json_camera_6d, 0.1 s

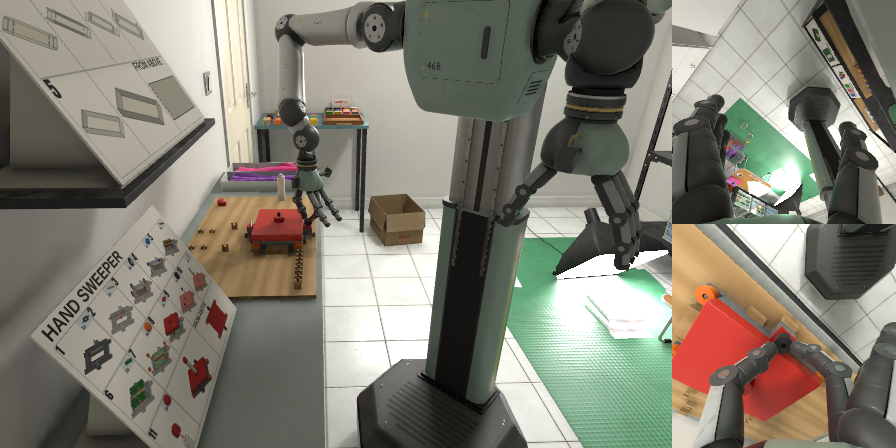R -84 -27 1327, 0 91 41, 76 27 -60, 14, tips 0 -17 145, 23 103 129, 0 15 147, -23 98 133. L 295 11 570, 0 91 41, -72 -29 63, 126, tips 0 76 145, 23 -74 147, 0 -74 147, -23 -74 147. Base. Camera 1400, 0 -91 -41
{"right": {"position": [-0.084, -0.027, 1.327], "rotation": [0.654, -0.310, 0.690, 0.757, 0.269, -0.596], "gripper": 0.014, "thumb": [0.000, -0.017, 0.145], "index": [0.023, 0.103, 0.129], "middle": [0.000, 0.015, 0.147], "ring": [-0.023, 0.098, 0.133]}, "left": {"position": [0.295, 0.011, 0.570], "rotation": [-0.692, 0.295, -0.659, -0.722, -0.287, 0.629], "gripper": 0.126, "thumb": [0.000, 0.076, 0.145], "index": [0.023, -0.074, 0.147], "middle": [0.000, -0.074, 0.147], "ring": [-0.023, -0.074, 0.147]}, "base": [0.000, 0.000, 0.000]}

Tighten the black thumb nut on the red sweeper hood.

{"right": {"position": [-0.086, -0.026, 1.327], "rotation": [0.936, -0.145, 0.322, 0.353, 0.383, -0.853], "gripper": 0.014, "thumb": [0.000, -0.016, 0.145], "index": [0.023, 0.102, 0.129], "middle": [0.000, 0.015, 0.147], "ring": [-0.023, 0.103, 0.129]}, "left": {"position": [0.295, 0.011, 0.570], "rotation": [-0.692, 0.295, -0.659, -0.722, -0.287, 0.629], "gripper": 0.126, "thumb": [0.000, 0.076, 0.145], "index": [0.023, -0.074, 0.147], "middle": [0.000, -0.074, 0.147], "ring": [-0.023, -0.074, 0.147]}, "base": [0.000, 0.000, 0.000]}
